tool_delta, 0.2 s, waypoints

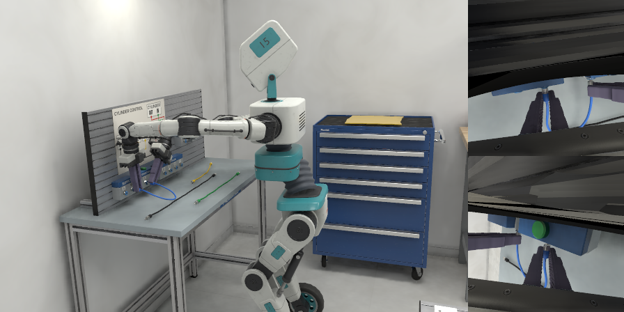R -389 554 1967, -25 76 -61, 28 65 70, 13. L -434 550 1864, 4 99 14, 36 -14 92, 13. Base. Camera 621, -1 22 97, 100 4 0

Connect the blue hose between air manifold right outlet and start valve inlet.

R511500500500501500487 L500501500500500500487 B500500500
